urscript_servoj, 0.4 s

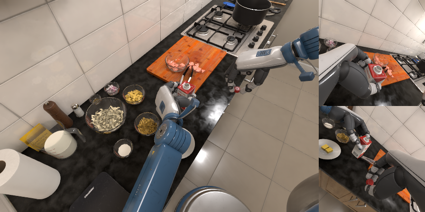R joints 99 35 -121 130 -138 43 -114, 531 6 194, 0 0 -100, 62 79 0, 19, tips 21 45 177, 33 84 178, 9 86 178, -15 61 79, -31 60 72. L joints -24 38 -10 135 -4 -36 108, 564 214 168, 54 -71 -45, -80 -60 0, 47, tips 23 -30 177, 30 -99 179, 6 -99 179, -17 -99 172, -40 -93 155. Torso joints 589. Camera 145 383 693, 57 -8 -82, -14 -99 0
servoj([1.7348, 0.6144, -2.1078, 2.2735, -2.4136, 0.7584, -1.9937]) # right
rq_move(220) # right
set_thumb([0.021, 0.045, 0.177]) # right
set_index([0.033, 0.084, 0.178]) # right
set_middle([0.009, 0.086, 0.178]) # right
set_ring([-0.015, 0.061, 0.079]) # right
set_little([-0.031, 0.060, 0.072]) # right
servoj([-0.4167, 0.6660, -0.1739, 2.3614, -0.0620, -0.6338, 1.8852]) # left
rq_move(167) # left
set_thumb([0.023, -0.030, 0.177]) # left
set_index([0.030, -0.099, 0.179]) # left
set_middle([0.006, -0.099, 0.179]) # left
set_ring([-0.017, -0.099, 0.172]) # left
set_little([-0.040, -0.093, 0.155]) # left
set_torso([0.589])

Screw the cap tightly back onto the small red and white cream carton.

servoj([1.6953, 0.4733, -2.0483, 2.2081, -2.4070, 0.8165, -1.9270]) # right
rq_move(249) # right
set_thumb([0.021, 0.053, 0.175]) # right
set_index([0.032, 0.078, 0.176]) # right
set_middle([0.009, 0.082, 0.177]) # right
set_ring([-0.014, 0.061, 0.079]) # right
servoj([-0.4138, 0.7039, -0.2855, 2.2618, -0.0476, -0.4534, 1.8315]) # left
rq_move(194) # left
set_thumb([0.025, -0.074, 0.164]) # left
set_index([0.029, -0.071, 0.171]) # left
set_middle([0.006, -0.084, 0.174]) # left
set_ring([-0.017, -0.095, 0.171]) # left
